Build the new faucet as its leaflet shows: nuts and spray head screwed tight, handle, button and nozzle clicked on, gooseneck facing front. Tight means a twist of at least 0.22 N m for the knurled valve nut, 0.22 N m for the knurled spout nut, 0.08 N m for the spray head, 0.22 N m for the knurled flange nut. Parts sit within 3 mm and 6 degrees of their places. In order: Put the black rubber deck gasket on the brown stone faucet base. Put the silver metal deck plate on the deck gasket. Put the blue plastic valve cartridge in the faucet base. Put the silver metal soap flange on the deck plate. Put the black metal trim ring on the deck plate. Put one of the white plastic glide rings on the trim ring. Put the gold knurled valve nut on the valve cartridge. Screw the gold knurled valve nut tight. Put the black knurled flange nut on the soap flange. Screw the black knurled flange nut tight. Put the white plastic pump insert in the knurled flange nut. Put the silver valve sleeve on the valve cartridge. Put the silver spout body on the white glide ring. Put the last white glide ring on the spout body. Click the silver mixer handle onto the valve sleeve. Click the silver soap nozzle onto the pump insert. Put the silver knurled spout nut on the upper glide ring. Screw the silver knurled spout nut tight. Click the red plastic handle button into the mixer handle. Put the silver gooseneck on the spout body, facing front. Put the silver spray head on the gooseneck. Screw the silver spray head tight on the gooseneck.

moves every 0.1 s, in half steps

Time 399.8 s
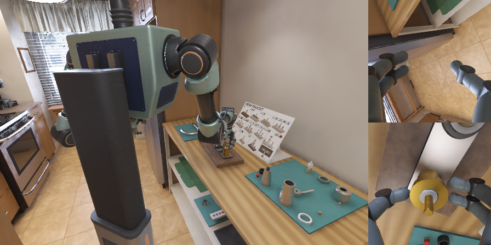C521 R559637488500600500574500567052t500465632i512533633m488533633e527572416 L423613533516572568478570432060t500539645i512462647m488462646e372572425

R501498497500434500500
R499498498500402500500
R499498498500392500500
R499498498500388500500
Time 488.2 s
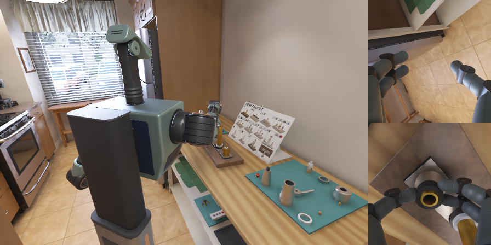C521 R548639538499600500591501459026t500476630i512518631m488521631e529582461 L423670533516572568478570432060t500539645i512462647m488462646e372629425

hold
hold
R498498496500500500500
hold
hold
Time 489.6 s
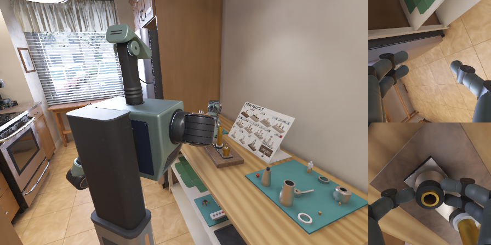C521 R548639538499600500591501459036t500472630i512523630m488526631e529582461 L423670533516572568478570432060t500539645i512462647m488462646e372629425

Rt500498500m500503500
Ri500502500
Rt500501500
hold
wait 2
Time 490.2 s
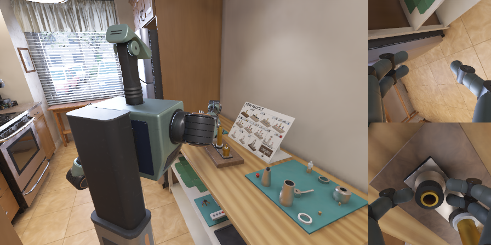C521 R548639538499600500591501459041t500470630i512529630m488529631e529582461 L423670533516572568478570432060t500539645i512462647m488462646e372629425

R498476494502496499500
R498454494502488499500
R498436494502478499500
R505432496502470499500
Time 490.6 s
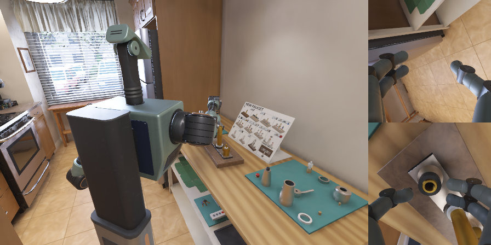C521 R548632538500600501594501466041t500470630i512529630m488529631e528583461 L423670533516572568478570432060t500539645i512462647m488462646e372629425

R515448500505466496500
R525472503507464495500
R529484503508464494500
R531484502508464494500
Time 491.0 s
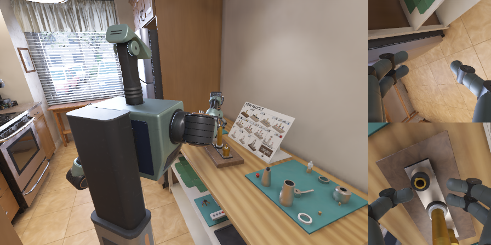C521 R553624539503600506600498494041t500470630i512529630m488529631e530582461 L423670533516572568478570432060t500539645i512462647m488462646e372629425

R529484503508464494500
R530484505508464494500
R532484504510462494500
R530486500508464494500t500501500m500499500
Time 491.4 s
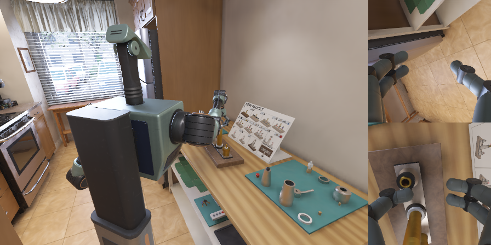C521 R559621541504599514598493520041t500470630i512529630m488529631e532583460 L423670533516572568478570432060t500539645i512462647m488462646e372629425

R533492491506464493500i500499500
R535494481503464492500i500499500
R538498471501462491500t500502499i500498499m500498499
R541500468501464491500t500501500i500498500m500498500
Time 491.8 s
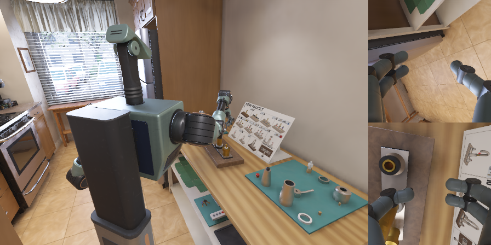C521 R566620538506598516590488542039t500471630i512528630m488528631e536587457 L423670533516572568478570432060t500539645i512462647m488462646e372629425

R540500466501462491500t500502499m500498499
R538498467499464492500t500501500m500499500
R537496465499464492500t500502500i500499500m500498500
R539496462499464492500t500501500i500499500
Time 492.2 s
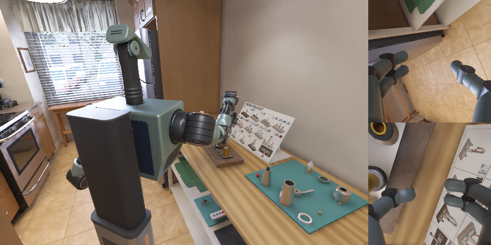C521 R575620531507598518572482567036t500473629i512526630m488526630e540592453 L423670533516572568478570432060t500539645i512462647m488462646e372629425

R537498463499462492500t500501500i500498500m500498500
R537498463499462492500t500499500i500500501m500500501
R538504452500464489500t500500501i500499500
R539510438500466489500
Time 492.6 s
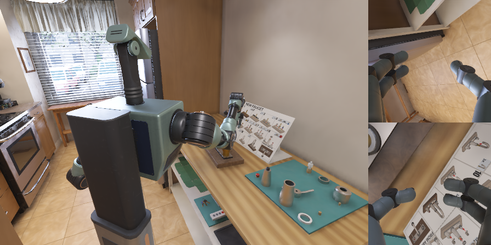C521 R583621522509598520550478584035t500473630i512525631m488525631e545598447 L423670533516572568478570432060t500539645i512462647m488462646e372629425

R540514425499466487500
R540514419501466487500
R538518415501466487500
R538518413499466487500
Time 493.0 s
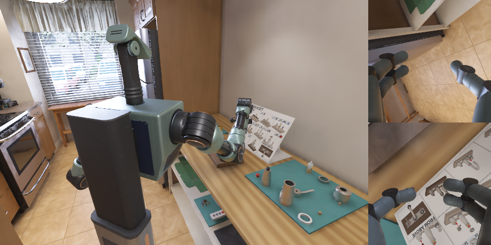C521 R591624505513596523526474593035t500474630i512525630m488526631e552609433 L423670533516572568478570432060t500539645i512462647m488462646e372629425

R538516415500466489500
R540516414500466489500
R541510416495470489500
R541506416490474491500
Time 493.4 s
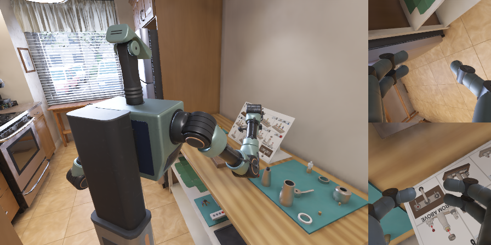C521 R599627490515596525504474597034t500474630i512525630m488526631e562613413 L423670533516572568478570432060t500539645i512462647m488462646e372629425

R544502419488476492500
R547500420486476493500
R548498422486478493500
R549498419486478493500
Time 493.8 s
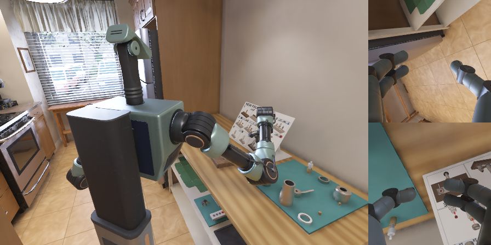C521 R610628471517597518484485597034t500474630i512525630m488526631e573608397 L423670533516572568478570432060t500539645i512462647m488462646e372629425

R549498419486478493500
R550496423486478493500
R554496432490480496500
R561498443490484498500
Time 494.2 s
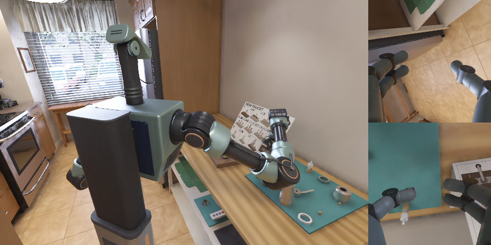C521 R621628456519597512468494595034t500474630i512525630m488526631e581598380 L423670533516572568478570432060t500539645i512462647m488462646e372629425

R576500458492490501500
R585502476493494503500
R593502483493496505500
R592500486493496505500
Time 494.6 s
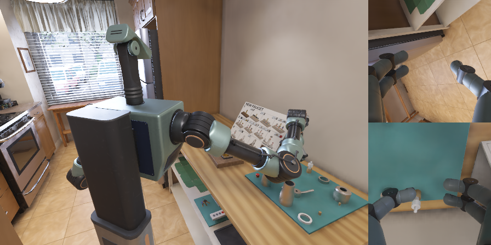C521 R639629450515599508464498593034t500474630i512525630m488526631e583594384 L423670533516572568478570432060t500539645i512462647m488462646e372629425

R587498486493496505500
R584498489493496505500
R572510496
R560524503497498499500
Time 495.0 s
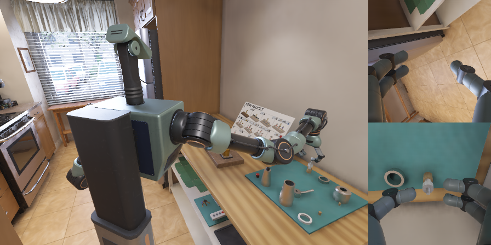C521 R656630448511599505462499592034t500474630i512525630m488526631e585588400 L423670533516572568478570432060t500539645i512462647m488462646e372629425

R544528508
R529522507
R515510505
hold
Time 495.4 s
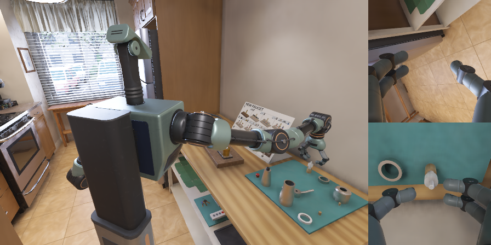C521 R662635449511599505461500592034t500474630i512525630m488526631e585582409 L423670533516572568478570432060t500539645i512462647m488462646e372629425

R498496501499500498500
hold
hold
hold
hold
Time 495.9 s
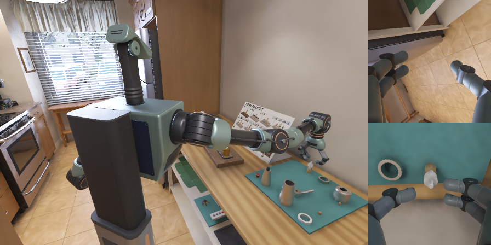C521 R662635450512599505461500592034t500474630i512525630m488526631e585581410 L423670533516572568478570432060t500539645i512462647m488462646e372629425

hold
R494496500
hold
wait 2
R497500499
